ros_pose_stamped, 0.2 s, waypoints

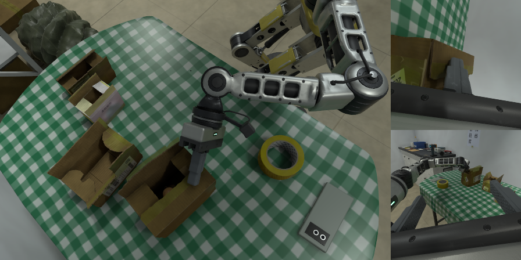R 346 -105 364, -4 100 -7, 97 6 24, 110. L 420 656 159, 31 80 -52, 45 35 82, 0. Camera 391 784 718, 3 -40 -92, -100 8 -6
right_pose: {position: {x: 0.3462, y: -0.1047, z: 0.3641}, orientation: {x: -0.439, y: -0.585, z: -0.528, w: 0.432}}
right_gripper: {position: 0.1100}
left_pose: {position: {x: 0.4204, y: 0.6564, z: 0.1589}, orientation: {x: 0.286, y: 0.823, z: 0.491, w: 0.018}}
left_gripper: {position: 0.0000}

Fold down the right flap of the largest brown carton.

right_pose: {position: {x: 0.3461, y: -0.1047, z: 0.3641}, orientation: {x: -0.439, y: -0.585, z: -0.528, w: 0.432}}
left_pose: {position: {x: 0.4212, y: 0.6558, z: 0.1727}, orientation: {x: 0.296, y: 0.822, z: 0.485, w: 0.036}}
